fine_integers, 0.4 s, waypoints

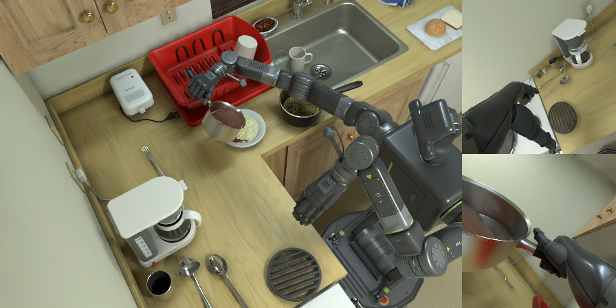R 500 -692 166, 81 13 -57, 49 38 78, 0, tips 64 96 80, 22 30 65, 5 34 68, -11 35 64, -28 39 63. L 435 -41 375, 0 0 -100, -100 0 0, 96, tips 15 12 123, 21 -106 124, 4 -106 125, -13 -107 122, -28 -104 102. Camera 840 324 1485, -22 -48 -85, -86 50 -6
49957,-69195,16605,12091,19537,7854,0,6419,9552,7955,2169,3042,6510,517,3436,6790,-1134,3496,6422,-2800,3883,6259,43519,-4146,37511,-22206,22207,66,9600,1504,1198,12309,2111,-10565,12424,396,-10619,12530,-1256,-10690,12154,-2814,-10438,10221

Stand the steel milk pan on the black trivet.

49829,-69119,16787,12354,19622,8075,0,6444,9577,7958,2167,3428,6374,517,3689,6278,-1130,3619,6070,-2799,3889,6122,43495,-4115,37520,-22206,22210,61,9600,1504,1197,12309,2111,-10564,12424,396,-10617,12531,-1256,-10692,12153,-2814,-10437,10222
